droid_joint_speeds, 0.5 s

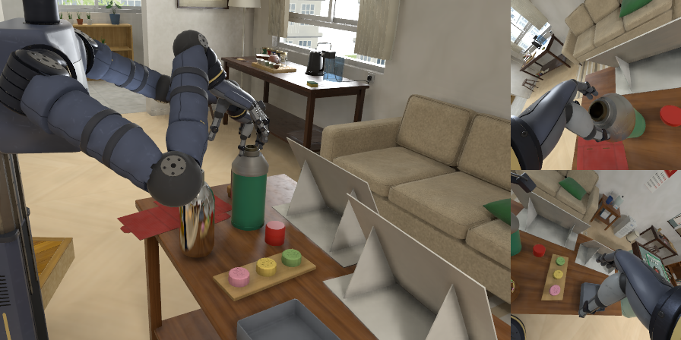R joints 61 36 -43 130 48 -115 62, 468 -148 428, 0 0 -100, 100 0 0, 96, tips 15 -12 123, 21 106 124, 4 106 125, -13 107 122, -28 104 102. L joints 57 34 -64 101 28 -105 93, 576 207 266, -1 0 -100, -73 -69 0, 78, tips 14 0 125, 24 -93 125, 6 -93 125, -10 -39 63, -21 -39 58. Torso joints 820. Camera 297 -1121 749, 20 90 -38, 98 -20 5

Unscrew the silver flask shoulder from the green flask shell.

[0.00, 0.01, 0.01, 0.00, 0.00, 0.01, -0.01, 0.00, 0.000, 0.000, 0.000, 0.000, 0.000, 0.000, 0.000, 0.000, 0.000, 0.000, 0.000, 0.000, 0.000, 0.000, 0.000, 0.03, 0.52, -0.07, 0.15, 0.62, 1.31, -1.63, 0.19, 0.000, 0.000, 0.000, 0.000, 0.000, 0.000, 0.000, 0.000, 0.000, 0.000, -0.002, 0.004, 0.000, 0.000, 0.000, -0.001]
